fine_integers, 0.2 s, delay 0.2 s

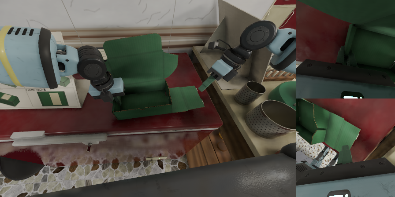R 482 -272 101, -2 38 -92, 54 -78 -33, 0. L 499 82 43, 6 -12 -99, -5 -99 11, 9. Base. Head -8 52. Camera 206 -10 429, 61 -9 -79, -14 -99 0
48205,-27160,10082,-26444,-7765,-1304,0,49872,8186,4349,30243,-765,945,895,0,0,0,-1418,9085

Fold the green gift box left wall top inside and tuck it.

48379,-28334,9006,-26403,-3875,-1359,0,50138,10083,4118,30255,-753,926,503,-6,-1,1,-1424,9085
